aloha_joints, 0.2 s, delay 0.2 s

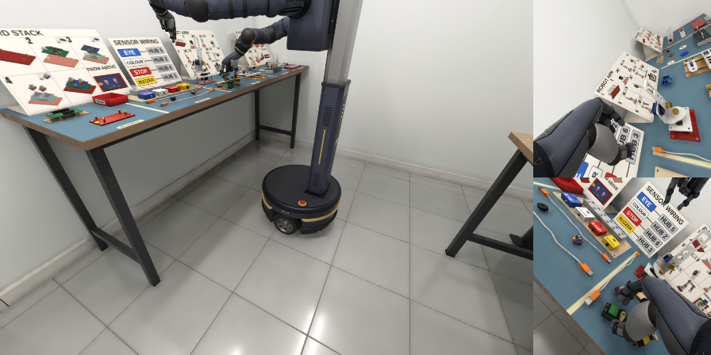R joints 67 0 -94 101 30 -89 87, 427 146 902, 0 0 -100, 97 25 0, 33, tips 15 23 124, 24 71 125, 7 72 125, -10 40 66, -21 39 59. L joints 80 43 -67 62 111 -60 -46, 696 242 1082, 15 -21 -97, -55 79 -26, 19, tips 15 -23 124, 15 -71 126, 6 -43 74, -10 -40 66, -21 -39 60. Torso joints 728. Base. Camera -370 1203 1127, 39 -73 -55, -88 -48 2
[1.397, 0.757, -1.174, 1.079, 1.932, -1.055, -0.797, 0.20, 0.015, -0.023, 0.124, 0.015, -0.071, 0.126, 0.006, -0.043, 0.074, -0.010, -0.040, 0.066, -0.021, -0.039, 0.060, 1.173, -0.008, -1.635, 1.756, 0.520, -1.554, 1.526, 0.34, 0.015, 0.023, 0.124, 0.024, 0.071, 0.125, 0.007, 0.072, 0.125, -0.010, 0.040, 0.066, -0.021, 0.039, 0.059, 0.728, 0.000, 0.000, 0.000]

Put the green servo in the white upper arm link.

[1.397, 0.756, -1.174, 1.079, 1.932, -1.055, -0.797, 0.20, 0.015, -0.023, 0.124, 0.015, -0.070, 0.126, 0.006, -0.043, 0.074, -0.010, -0.040, 0.066, -0.021, -0.039, 0.060, 1.152, -0.006, -1.652, 1.738, 0.495, -1.532, 1.529, 0.27, 0.015, 0.027, 0.124, 0.024, 0.068, 0.125, 0.007, 0.067, 0.125, -0.010, 0.040, 0.065, -0.021, 0.039, 0.059, 0.728, 0.000, 0.000, 0.000]
